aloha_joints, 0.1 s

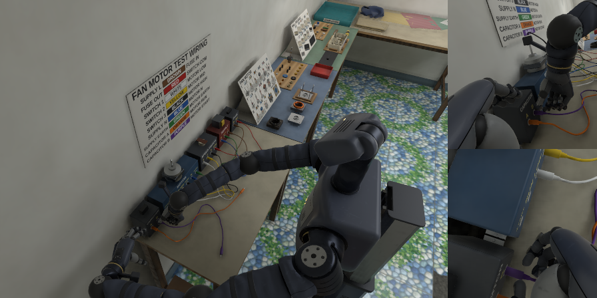R joints 68 -7 -84 45 -130 72 -9, 671 78 51, 50 50 -71, -12 -77 -63, 11, tips 17 29 106, 17 65 108, 7 44 74, -10 41 66, -21 38 59. L joints 64 32 -55 29 132 -85 -74, 639 241 152, -16 -58 -80, -44 76 -47, 96, tips 15 12 123, 21 -106 124, 4 -106 125, -13 -107 122, -28 -104 102. Torso joints 729. Camera 188 613 1166, 25 -67 -70, -93 -36 1
[1.122, 0.551, -0.967, 0.511, 2.296, -1.479, -1.296, 1.00, 0.015, 0.012, 0.123, 0.021, -0.106, 0.124, 0.004, -0.106, 0.125, -0.013, -0.107, 0.122, -0.028, -0.104, 0.102, 1.185, -0.127, -1.471, 0.777, -2.270, 1.260, -0.151, 0.11, 0.017, 0.029, 0.106, 0.017, 0.065, 0.108, 0.007, 0.044, 0.074, -0.010, 0.041, 0.066, -0.021, 0.038, 0.059, 0.729]

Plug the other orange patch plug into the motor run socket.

[1.121, 0.553, -0.967, 0.515, 2.296, -1.477, -1.294, 1.00, 0.015, 0.012, 0.123, 0.021, -0.106, 0.124, 0.004, -0.106, 0.125, -0.013, -0.107, 0.122, -0.028, -0.104, 0.102, 1.207, 0.024, -1.499, 1.075, -2.256, 1.343, -0.027, 0.11, 0.017, 0.028, 0.106, 0.017, 0.065, 0.108, 0.006, 0.043, 0.073, -0.010, 0.041, 0.066, -0.021, 0.038, 0.059, 0.729]
